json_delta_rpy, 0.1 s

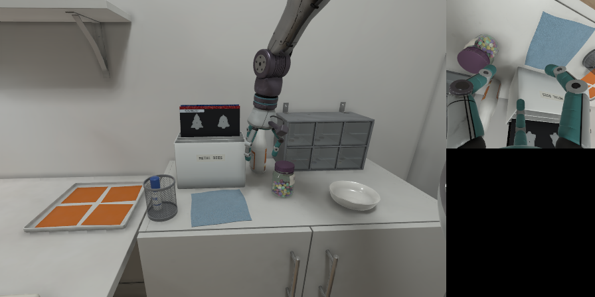R 504 -152 160, 15 -5 -99, 81 57 9, 80, tips 0 -47 123, 40 23 124, -40 23 123. Camera 180 345 383, 63 -69 -35, -74 -67 0

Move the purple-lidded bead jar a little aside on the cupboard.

{"arm": {"position": {"x": -8.8, "y": -18.7, "z": -2.8}, "rotation": {"roll": 0.3, "pitch": 0.6, "yaw": -3.6}, "grip": 0.76, "thumb": {"thumb_x": 0.0, "thumb_y": -1.8, "thumb_z": 0.0}, "index": {"index_x": 1.6, "index_y": 0.4, "index_z": 0.0}, "middle": {"middle_x": -1.1, "middle_y": 0.9, "middle_z": 0.0}}}
